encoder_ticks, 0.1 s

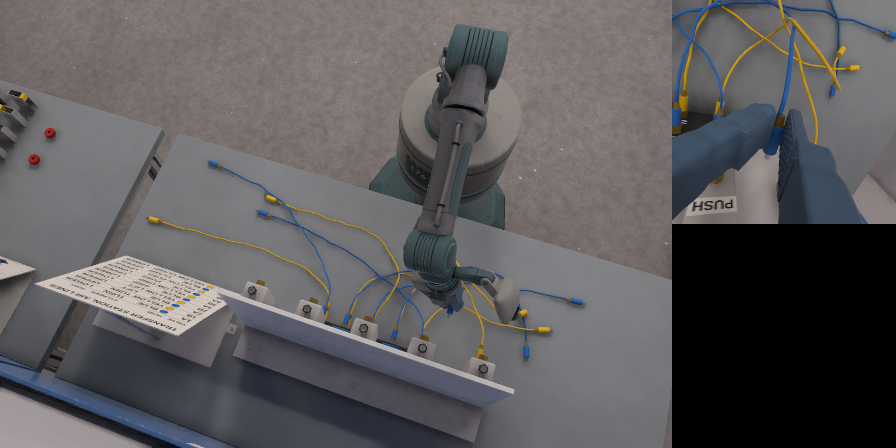R joints -22 23 84 20 71 -3, 538 288 222, -8 31 -95, -31 90 32, 9. Torso joints 50. Base. Camera 898 318 1437, -27 -26 -93, -60 80 -5
1800,2313,3005,2272,2858,2011,9,50,0,0,2048

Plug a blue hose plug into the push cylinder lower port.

1833,2354,2962,2265,2863,1992,0,50,0,0,2048
